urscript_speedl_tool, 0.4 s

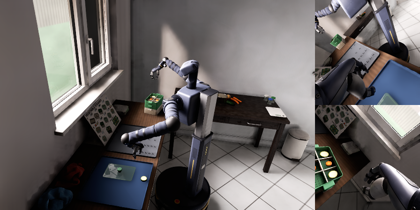R 15 830 2260, 0 100 0, -99 0 -16, 14, tips 15 32 125, 21 61 125, 4 61 126, -12 62 122, -28 63 109. L -88 1029 1233, 0 100 1, -48 1 -88, 29, tips 15 -16 124, 15 -77 125, 6 -43 74, -10 -40 66, -21 -39 59. Base. Camera 1119, 2 45 89, 100 -5 0

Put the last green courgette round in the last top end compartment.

speedl(in_tool([0.000, 0.000, 0.000, 0.00, 0.00, 0.00]), a=5) # right
rq_move(220) # right
set_thumb([0.000, 0.000, 0.000]) # right
set_index([0.000, 0.000, 0.000]) # right
set_middle([0.000, 0.000, 0.000]) # right
set_ring([0.000, 0.000, 0.000]) # right
set_little([0.000, 0.000, 0.000]) # right
speedl(in_tool([0.178, 0.153, 0.029, 0.01, -0.01, 0.15]), a=5) # left
rq_move(179) # left
set_thumb([0.000, 0.000, 0.000]) # left
set_index([0.000, 0.000, 0.000]) # left
set_middle([0.000, 0.000, 0.000]) # left
set_ring([0.000, 0.000, 0.000]) # left
set_little([0.000, 0.000, 0.000]) # left
set_base([0.000, 0.000, 0.000])
